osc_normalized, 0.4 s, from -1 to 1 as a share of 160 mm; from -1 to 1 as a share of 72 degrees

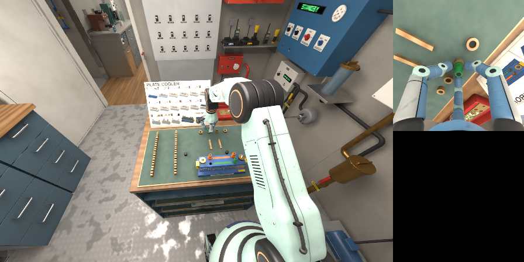R 609 77 54, 0 0 -100, 100 1 0, 28, tips 0 -22 146, 19 11 146, -19 11 146. Base. Head -5 49. Camera 46 204 680, 66 -5 -75, -8 -100 0

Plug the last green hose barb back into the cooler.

[0.000, 0.000, 0.000, 0.000, 0.000, 0.000, 0.81, 0.000, 0.056, 0.006, -0.041, -0.025, 0.006, 0.046, -0.027, 0.006, 0.000, 0.000, 0.000, 0.000, 0.000]
